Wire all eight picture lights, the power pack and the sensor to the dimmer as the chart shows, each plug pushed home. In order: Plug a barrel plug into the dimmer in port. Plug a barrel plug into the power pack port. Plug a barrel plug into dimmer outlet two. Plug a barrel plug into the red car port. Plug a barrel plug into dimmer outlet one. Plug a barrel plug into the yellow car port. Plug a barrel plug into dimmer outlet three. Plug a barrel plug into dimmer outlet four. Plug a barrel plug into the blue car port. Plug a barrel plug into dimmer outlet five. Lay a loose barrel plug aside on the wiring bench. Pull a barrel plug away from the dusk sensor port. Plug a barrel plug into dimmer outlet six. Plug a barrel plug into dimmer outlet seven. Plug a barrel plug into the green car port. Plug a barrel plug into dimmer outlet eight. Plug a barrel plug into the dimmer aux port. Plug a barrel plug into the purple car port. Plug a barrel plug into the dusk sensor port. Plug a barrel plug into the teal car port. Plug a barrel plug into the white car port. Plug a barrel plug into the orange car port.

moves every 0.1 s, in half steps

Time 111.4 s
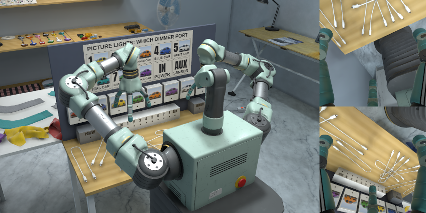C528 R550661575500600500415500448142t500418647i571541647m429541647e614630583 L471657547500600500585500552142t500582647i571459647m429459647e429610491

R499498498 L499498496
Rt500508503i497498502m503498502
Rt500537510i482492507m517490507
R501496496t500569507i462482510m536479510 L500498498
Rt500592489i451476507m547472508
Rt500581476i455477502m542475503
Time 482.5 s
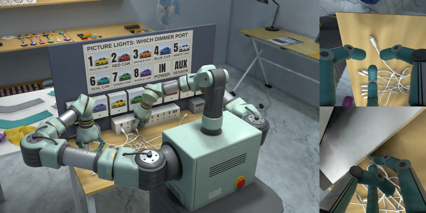C528 R469717614465590524561542433022t500527599i510506645m484509650e555641584 L427702526500600500413500549028t500522632i519489632m481489633e404647459

Ri505503500m498501501
Rt500501501i506503501m500501501
Ri507504502
Rt500501502i507504501m502500500
Rt500501502m502499499
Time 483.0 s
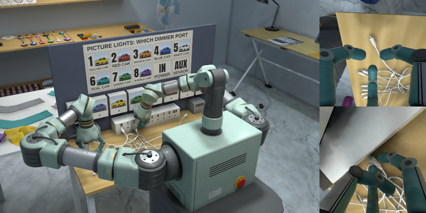C528 R469717614465590524561542433030t500528600i518510646m483510651e555641584 L427702526500600500413500549028t500522632i519489632m481489633e404647459

Rt500501503m503499499
Rt500500502m503498498
hold
hold
Rm501500500
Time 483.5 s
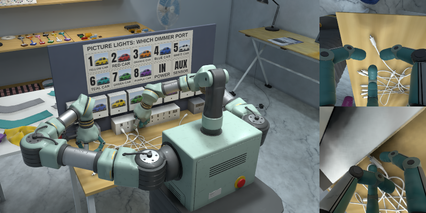C528 R469717614464590524561542433030t500528602i520512646m485508649e555641584 L427702526500600500413500549028t500522632i519489632m481489633e404647459

Rm499501501
Rm498502502
R503500495504504501500m498503502
R504502491506510501500m499501501
R506506485510516502500
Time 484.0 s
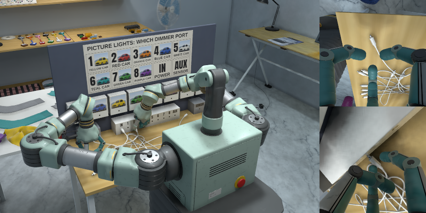C528 R469718614465590528558544432032t500528602i520512646m483510651e555641584 L427702526500600500413500549028t500522632i519489632m481489633e404647459

R506508485510520502500m501499498e481488492
R506510483512520501500m502499498
R504510482512522501500m498501499
R505512481512522501500m496502499
R504510482512522501500m495503499
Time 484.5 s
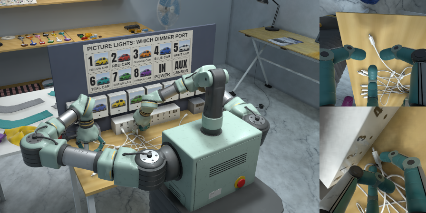C528 R470721610470586541546551427032t500528602i520512646m482511649e551638582 L427702526500600500413500549028t500522632i519489632m481489633e404647459

R504508484510518500500m496502499
R505506489508516500500m498501498
R504502491506510499500m500500498
hold
hold
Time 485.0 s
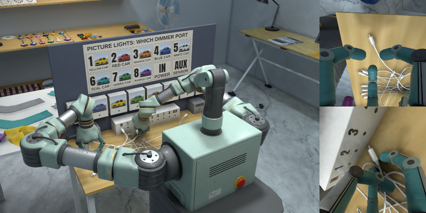C528 R470722609474584548539555426034t500528602i520512646m480511647e547637580 L427702526500600500413500549028t500522632i519489632m481489633e404647459

hold
Ri498499500m501499500
hold
hold
hold
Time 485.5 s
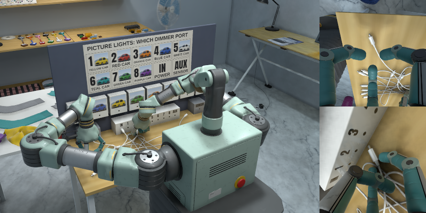C528 R470722609474584548540555426032t500528602i518511646m481511647e547637580 L427702526500600500413500549028t500522632i519489632m481489633e404647459

Rm501500500
hold
hold
hold
hold
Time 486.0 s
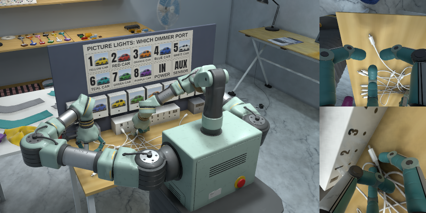C528 R470722609474584548540555426031t500528602i518511646m482511647e547637580 L427702526500600500413500549028t500522632i519489632m481489633e404647459

hold
hold
hold
R503492503
R503488507
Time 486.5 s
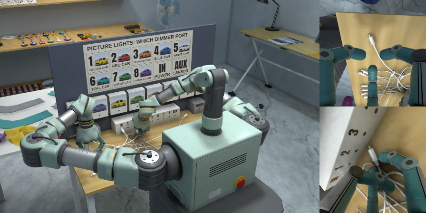C528 R470722609474584548540555426031t500528602i518511646m482511647e547637580 L427702526500600500413500549028t500522632i519489632m481489633e404647459

R501488513500508500500
R499492514498518500500
R498496510498526500500
R499498506498530500500
R499500504498532500500
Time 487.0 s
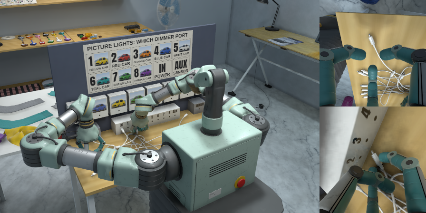C528 R470721612482585550528553420031t500528602i518511646m482511647e543638578 L427702526500600500413500549028t500522632i519489632m481489633e404647459

R500500502500532500500
R501500502500530500500
R502500499500524500500
hold
R502498499500506500500
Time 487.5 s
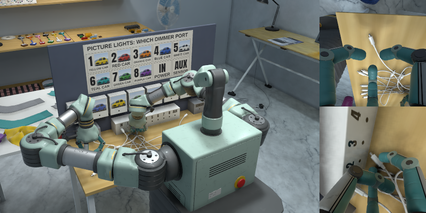C528 R469721612492585552513553416031t500528602i518511646m482511647e537639575 L427702526500600500413500549028t500522632i519489632m481489633e404647459

hold
hold
hold
R502502499
R502508499
R504510499
